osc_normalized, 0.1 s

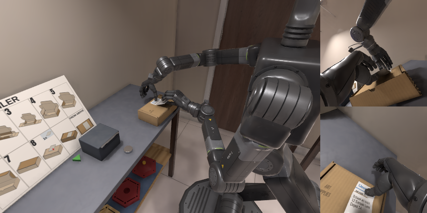R 558 -90 867, -7 1 -100, 100 -6 -7, 75, tips 15 2 125, 21 91 125, 4 92 125, -12 92 122, -28 93 108. L 441 -81 894, 89 -6 -45, -46 0 -89, 16, tips 15 -30 124, 21 -61 126, 4 -60 125, -12 -61 122, -28 -63 109. Base. Camera 97 631 1364, 40 -74 -55, -88 -48 1

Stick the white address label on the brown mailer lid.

[0.000, 0.000, 0.000, 0.000, 0.000, 0.000, -0.54, 0.000, 0.000, 0.000, 0.000, 0.000, 0.000, 0.000, 0.000, 0.000, 0.000, 0.000, 0.000, 0.000, 0.000, 0.000, -0.007, 0.002, -0.003, 0.000, 0.000, 0.000, 0.67, 0.000, 0.000, 0.000, 0.000, 0.000, 0.000, 0.000, 0.000, 0.000, 0.000, 0.000, 0.000, 0.000, 0.000, 0.000, 0.000, 0.000, 0.000]
